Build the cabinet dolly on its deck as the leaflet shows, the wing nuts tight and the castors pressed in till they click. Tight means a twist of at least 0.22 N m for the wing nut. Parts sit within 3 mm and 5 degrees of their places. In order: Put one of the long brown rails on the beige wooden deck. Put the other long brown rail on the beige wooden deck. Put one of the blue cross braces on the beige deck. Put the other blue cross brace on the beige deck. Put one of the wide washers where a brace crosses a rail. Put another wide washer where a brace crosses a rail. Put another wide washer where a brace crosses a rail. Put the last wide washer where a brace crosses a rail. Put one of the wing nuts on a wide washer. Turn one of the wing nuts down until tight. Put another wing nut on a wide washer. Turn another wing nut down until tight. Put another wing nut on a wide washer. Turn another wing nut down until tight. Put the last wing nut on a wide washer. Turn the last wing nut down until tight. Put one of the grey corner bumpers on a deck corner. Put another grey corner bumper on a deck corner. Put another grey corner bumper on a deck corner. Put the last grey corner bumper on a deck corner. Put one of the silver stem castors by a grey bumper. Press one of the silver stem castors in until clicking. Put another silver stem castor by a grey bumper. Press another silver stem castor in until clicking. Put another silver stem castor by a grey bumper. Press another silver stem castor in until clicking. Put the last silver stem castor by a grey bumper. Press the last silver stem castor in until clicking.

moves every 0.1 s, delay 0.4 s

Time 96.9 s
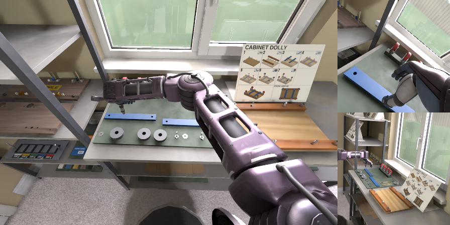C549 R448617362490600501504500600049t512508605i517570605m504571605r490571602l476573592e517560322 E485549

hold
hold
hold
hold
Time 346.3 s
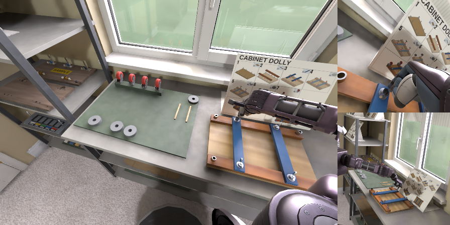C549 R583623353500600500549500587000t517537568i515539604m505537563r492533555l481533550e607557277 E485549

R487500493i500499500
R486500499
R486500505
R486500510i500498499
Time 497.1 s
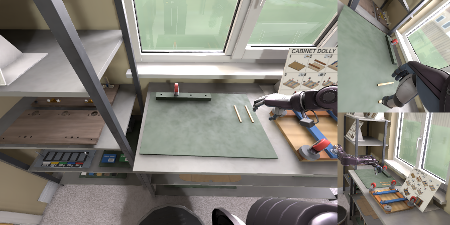C549 R588605344508598519428492569050t512508604i517571606m503571605r489571602l477573592e612557259 E485549

R447502537505485496500e473488552
R447502537504485497500e468489551
R446502538505485497500e463493551
R447502537505486496500
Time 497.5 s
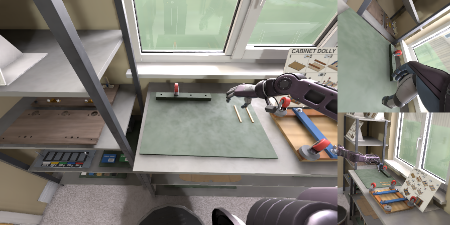C549 R566606360508596526415493552050t512508604i517571606m503571605r489571602l477573592e605553280 E485549

R447501537505486496500
R447502537504486496500
R448502536504486497500
R454502532504487497500
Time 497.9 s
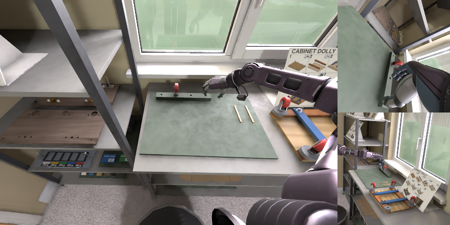C549 R544607376506594533405495532050t512508604i517571606m503571605r489571602l477573592e591550301 E485549

R462501527504489497500
R472500519504492498500
R481499512503495499500
R492499505
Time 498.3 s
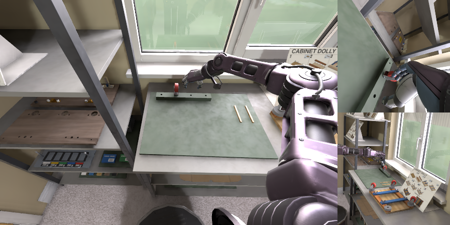C549 R523608391504592538401499512050t512508604i517571606m503571605r489571602l477573592e569555316 E485549

R497499501
R499499499500500500500
hold
hold
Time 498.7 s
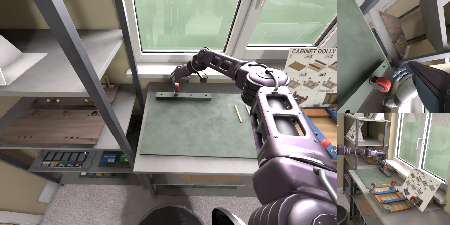C549 R512609399502591542400501502050t512508604i517571606m503571605r489571602l477573592e557558321 E485549

hold
hold
hold
R501499498
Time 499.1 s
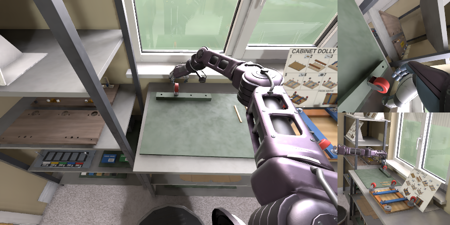C549 R512609399502591542400501501050t512508604i517571606m503571605r489571602l477573592e557558321 E485549

R502499498
hold
hold
hold
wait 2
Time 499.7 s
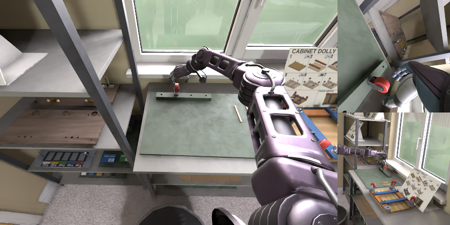C549 R513609399502591542400501502050t512508604i517571606m503571605r489571602l477573592e557558321 E485549

hold
R495508501500501500500e493501501
R491517503500502500500
R490525504
R493528502500502500500
R497524501
R499519500
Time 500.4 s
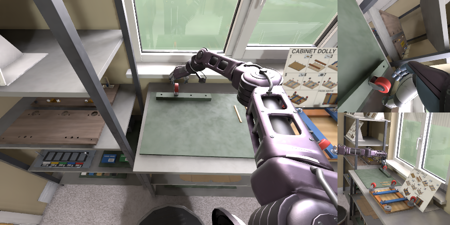C549 R511612400502591542400501503050t512508604i517571606m503571605r489571602l477573592e554559322 E485549

R499514499
R499511498
R500505499
R500501499
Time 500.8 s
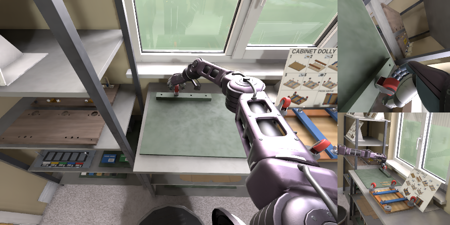C549 R510622401503591541400501505050t512508604i517571606m503571605r489571602l477573592e549566322 E485549

hold
Rt500505500i500496500m500495500r500495500l500495500
hold
Rt500505500i500496500m500495500r500495500
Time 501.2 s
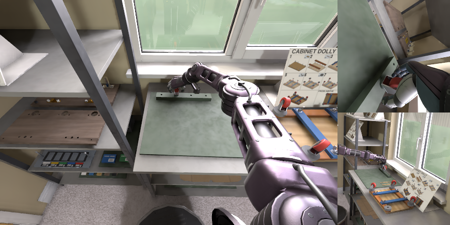C549 R510626400503591542400501505050t512508604i517571606m503571605r489571602l477573592e548568322 E485549

Rt500504500i500495500m500495500r500495500l500496500
Rt500504500i500495500m500495500r500495500l500495500
Rt500504500i500495500m500495500r500495500
Rt500504500i500494500m500494500r500495500l500496500
Rt500504500i500494500m500494500r500495500l500495500
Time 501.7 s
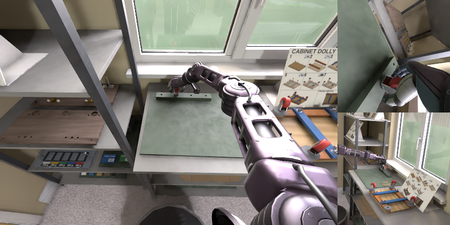C549 R510626401503591542400501505041t512512604i517567606m503566605r489566602l477568592e548568322 E485549

Rt500504500i500494500m500494500r500495500l500495500
Rt500504500i500494500m500500499r500495500l500495500
Rt500504500i500499499r500495500l500495500
Rt500506499i500495499m500497499r500494500l500494500
